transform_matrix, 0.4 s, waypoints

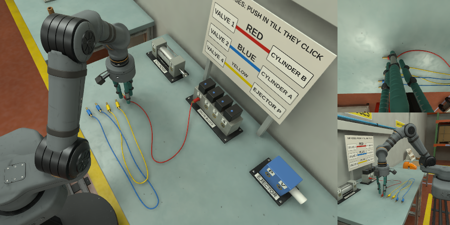R 493 194 30, 0 0 -100, 74 -67 0, 34. Base. Camera 282 -383 787, 34 45 -83, 82 -56 3
matrix: 0.667 0.745 -0.001 0.493 0.745 -0.667 0.001 0.194 0.000 -0.001 -1.000 0.030; gripper: 0.034
base: 0.000 0.000 0.000

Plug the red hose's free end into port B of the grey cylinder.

matrix: 0.668 0.745 0.004 0.493 0.745 -0.668 0.005 0.192 0.006 0.000 -1.000 0.016; gripper: 0.009
